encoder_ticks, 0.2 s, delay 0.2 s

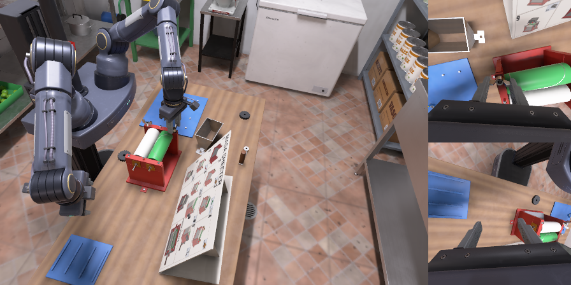R joints 10 35 -56 76 23 90 -83, 355 -493 205, -15 40 -91, -31 85 42, 72. L joints -20 57 29 78 -43 70 -132, 463 -92 161, 0 0 -100, -25 -97 0, 39. Torso joints 546. Base. Camera 766 -819 933, -13 67 -73, 96 27 8
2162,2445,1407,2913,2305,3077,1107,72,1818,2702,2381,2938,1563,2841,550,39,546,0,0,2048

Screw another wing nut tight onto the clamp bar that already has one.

2162,2445,1408,2913,2305,3077,1107,72,1836,2711,2413,2937,1538,2852,390,28,546,0,0,2048
